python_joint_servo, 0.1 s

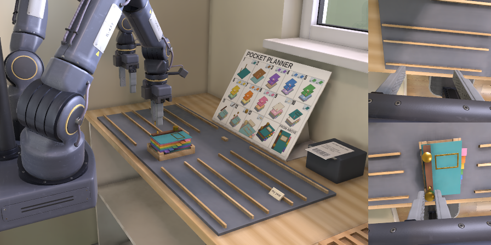R joints -40 46 -8 99 -15 48 44, 412 30 112, 0 0 -100, 1 -100 0, 17. L joints -1 18 -8 109 -22 53 7, 414 280 160, -1 0 -100, 1 -100 0, 85. Torso joints 480. Base. Camera -88 -1059 552, 45 82 -35, 88 -48 1
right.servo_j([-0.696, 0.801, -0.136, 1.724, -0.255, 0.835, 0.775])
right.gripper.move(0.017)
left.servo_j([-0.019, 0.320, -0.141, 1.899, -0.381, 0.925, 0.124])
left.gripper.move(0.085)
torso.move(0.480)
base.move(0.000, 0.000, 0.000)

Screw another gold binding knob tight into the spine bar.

right.servo_j([-0.694, 0.807, -0.137, 1.724, -0.256, 0.829, 0.774])
right.gripper.move(0.000)
